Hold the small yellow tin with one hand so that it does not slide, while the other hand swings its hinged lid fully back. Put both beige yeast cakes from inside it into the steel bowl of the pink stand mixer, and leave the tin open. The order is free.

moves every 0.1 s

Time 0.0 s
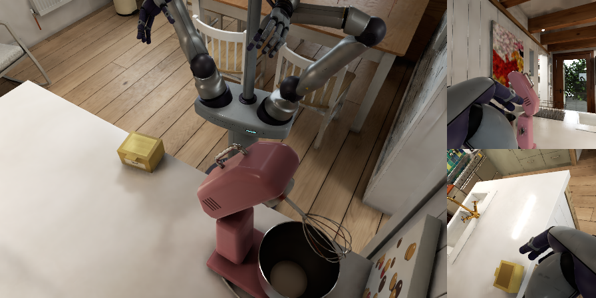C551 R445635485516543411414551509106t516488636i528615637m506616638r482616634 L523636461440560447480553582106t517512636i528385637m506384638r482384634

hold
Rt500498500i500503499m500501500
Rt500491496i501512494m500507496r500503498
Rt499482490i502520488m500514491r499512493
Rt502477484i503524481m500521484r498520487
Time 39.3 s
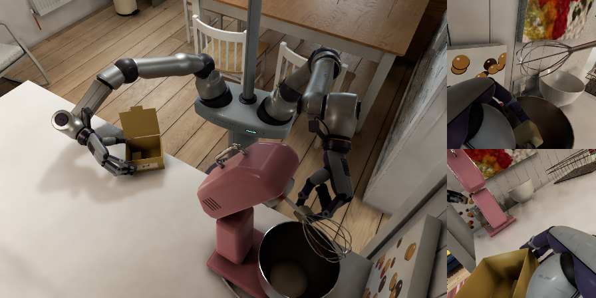C551 R421714418589543516517500402106t517486635i528616637m506605638r483605634 L548666335442573465449501586007t516471637i524428638m505468578r489472570

L501524470498498492500
L498522475497502487500
L496521479497505484500
L496521481498506483500
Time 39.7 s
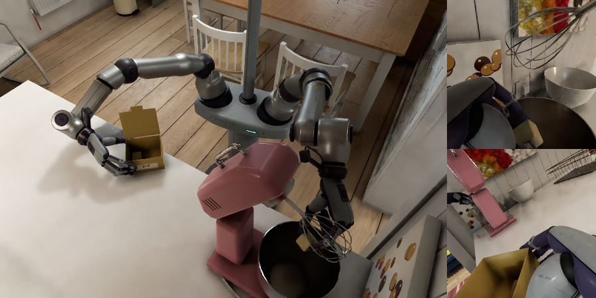C551 R421713418589543516517500402106t517486635i528616637m505605638r483605634 L548676324454581464452512587007t516471637i524428638m505468578r489472570

L495522483498507482500
L496522486498507483500
L497521488499506484500
L497521489500507483500
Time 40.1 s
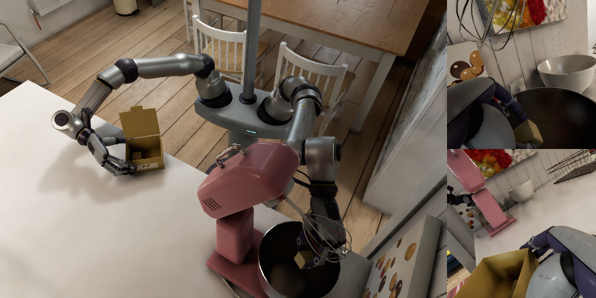C551 R421714418589543516517500402106t517486635i528616637m505605638r483605634 L547685319471589465464523590007t516471637i524428638m506468578r489472570

L497520492500508483500
L498519495500508484500
L499519497501507484500
L498520498502507485500
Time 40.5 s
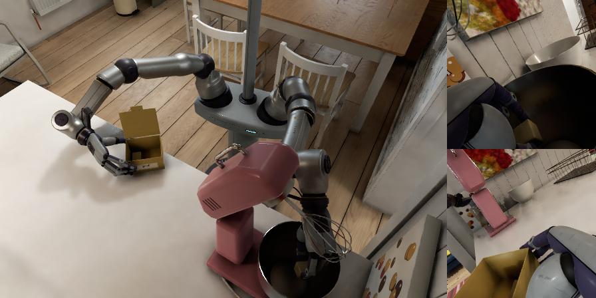C551 R421714418589543516517500402106t517486635i528616637m506605638r483605634 L547696316493595468484530594007t516471637i524428638m505468578r489472570

L498515500502507488500
L499511501501505491500
L500506501501503495500
L501503500501502498500
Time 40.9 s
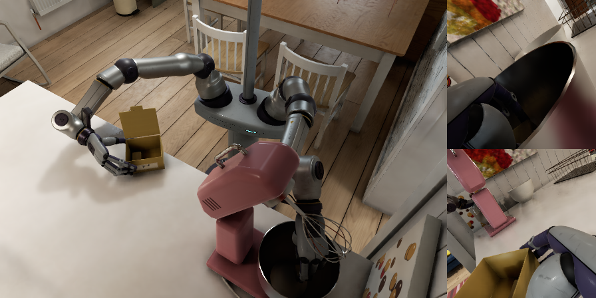C551 R421714418589543516517500402106t517486635i528616637m505605638r483605634 L548701316504595470496530595007t516471637i524428638m506468578r489472570

L500501500
hold
hold
Lt501494499i500506499
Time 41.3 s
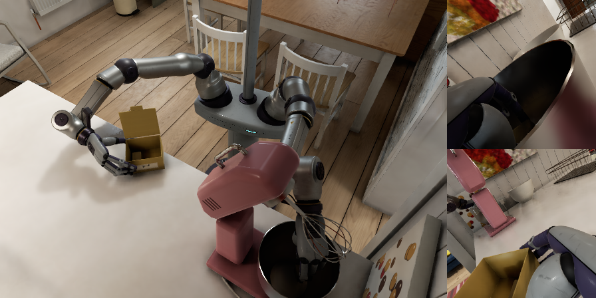C551 R421714418589543516517500402106t517486635i528616637m506605638r483605634 L548701316504596471497529596007t516471637i524428638m506468578r489472570

Lt500501500i500501500
Li500499500
Lt500502500i500498500
Lt500502500i500498500
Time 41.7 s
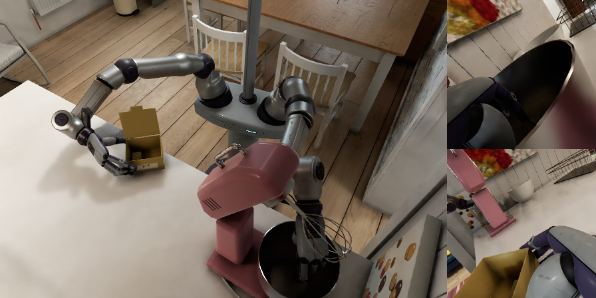C551 R421714418589543516517500402106t517486635i528616637m505605638r483605634 L548701316504596471497529596010t516473637i525426638m505468578r489472570

Lt500503500i500497500
Lt501507500i501493500m500499508r500500507
Lm500498513r500499510
Lt500504500m500498513r500499510
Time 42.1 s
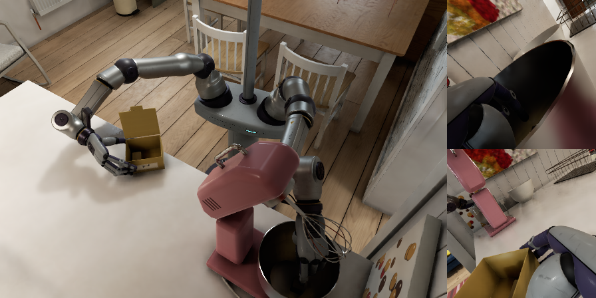C551 R421714418589543516517500402106t517486635i528616637m506605638r483605634 L548701316504596471497529596019t517479637i525420638m506467585r489472576

Lm500497512r500498510
Lr500498508
Lm500498505
Lm500499503r500499503
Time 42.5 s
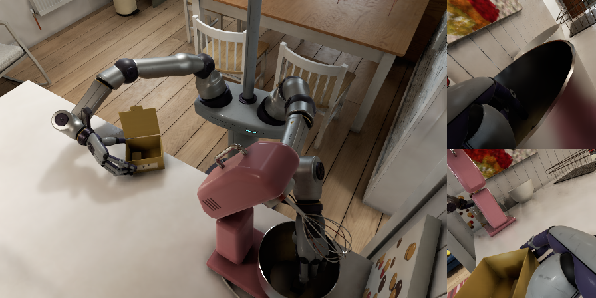C551 R421714418589543516517500402106t517486635i528616637m506605638r483605634 L548701316504596471497529596022t516480637i525418638m505465596r489470586

hold
L500498500499499501500
L501494499499497504500
L502490500499495508500
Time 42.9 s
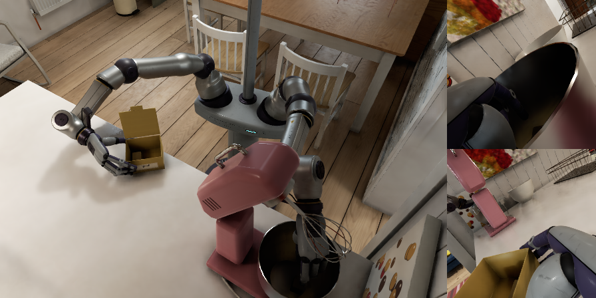C551 R421714418589543516517500402106t517486635i528616637m505605638r483605634 L548700316502595470494530595023t516480637i525418638m505464599r489469588

L500486501498494512500
L501481502498493514500
L500481504499492515500
L500480506499492516500
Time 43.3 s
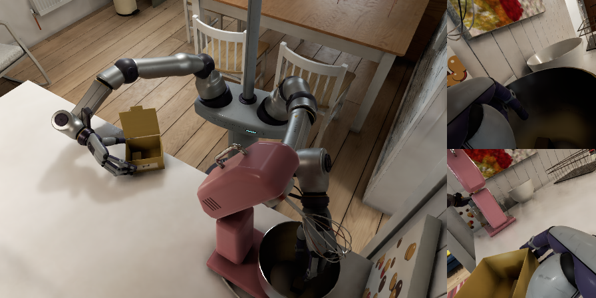C551 R421714418589543516517500402106t517486635i528616637m506605638r483605634 L547692317486594467478529593023t516480637i525418638m505464599r489469588

L501479507499492517500
L501481508500493517500
L503480510501493517500
L504478513501493517500
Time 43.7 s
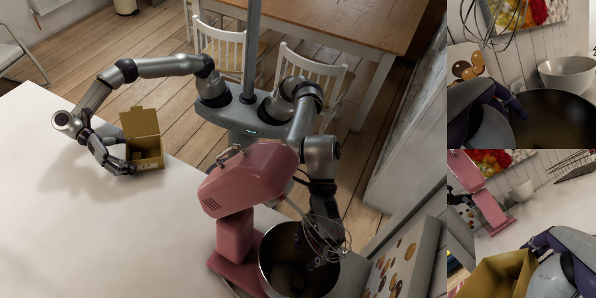C551 R421714418589543516517500402106t517486635i528616637m506605638r483605634 L547683320467587465460521589023t516480637i525418638m506464599r489469588

L503478515502494517500
L503478517502494517500
L503479520502494517500
L501480525503496514500
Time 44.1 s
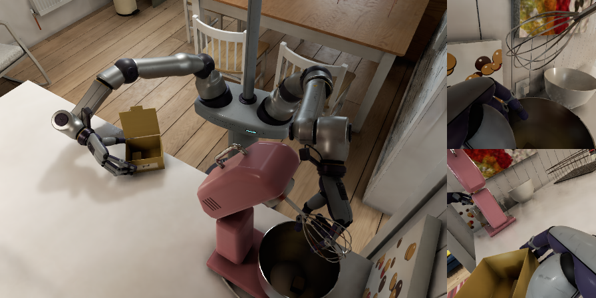C551 R421714418589543516517500402106t517486635i528616637m505605638r483605634 L548673327449577462448507585023t516480637i525418638m505464599r489469588

L495485529503501508500
L484489534503506502500
L473495539503511497500
L466501540503514494500
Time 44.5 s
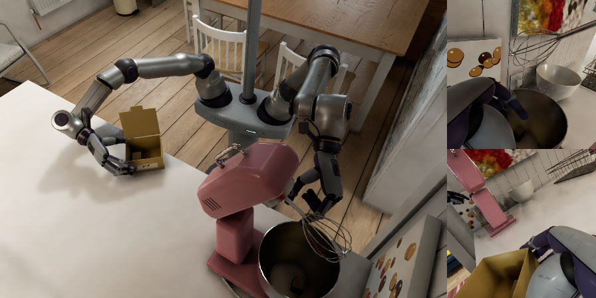C551 R421714418589542516517500402106t517486635i528616637m505605638r483605634 L541668342442576470454501589023t516480637i525418638m505464599r489469588

L464505539502516493500
L464507537501516494500
L464507536501516494500
L463507536501517494500
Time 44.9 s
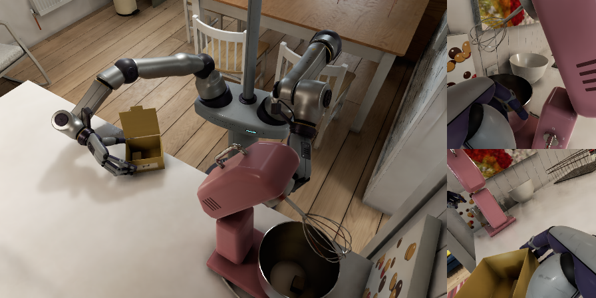C551 R421713418589543516517500402106t517486635i528616637m506605638r483605634 L525670360445582484476503597023t516480637i525418638m505464599r489469588

L462506535500517494500
L459506534499517494500
L458507532499517494500
L457509531499517494500
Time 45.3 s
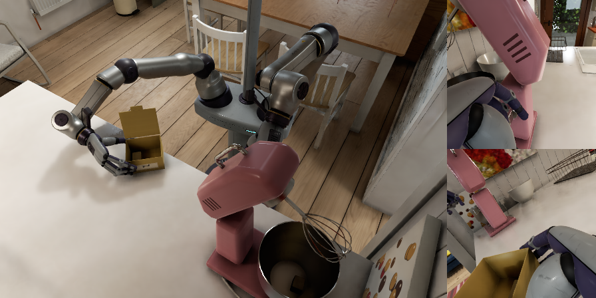C551 R421714418589543516517500402106t517486635i528616637m506605638r483605634 L508674376450587496502505600023t516480637i525418638m506464599r489469588

L454511530498517493500
L453512529498517493500
L454512529498517493500
L456512528497516493500
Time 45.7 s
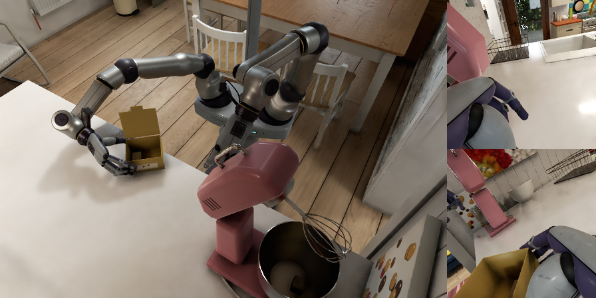C551 R421714418589543516517500402106t517486635i528616637m506605638r483605634 L489679390461592505528507596023t516480637i525418638m506464599r489469588

L456512525497516493500
L454512523497516492500
L454513522497516492500
L452514523496516492500
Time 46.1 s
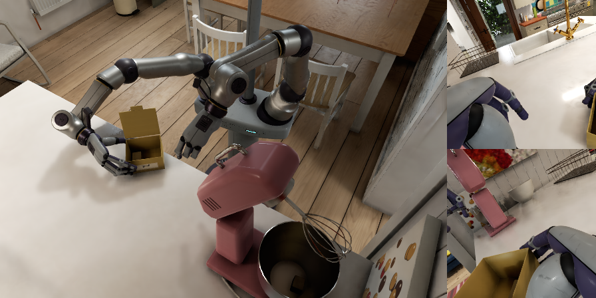C551 R421714418589543516517500402106t517486635i528616637m506605638r483605634 L469685401474596508551507586023t516480637i525418638m506464599r489469588

L451513522496515493500
L450513523496514493500
L449515525495514492500
L450516526495513493500
